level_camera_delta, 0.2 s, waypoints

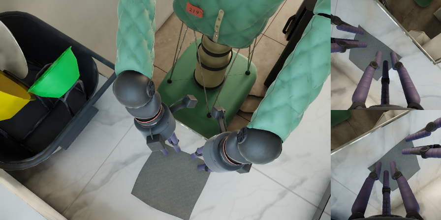R 10 787 239, 30 93 -19, 84 -36 -41, 24. L 85 790 206, -34 93 12, 79 21 57, 24. Camera 1787, 0 92 40, 100 1 0

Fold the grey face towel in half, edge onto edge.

R498510501500499500500 L497509501500499500500
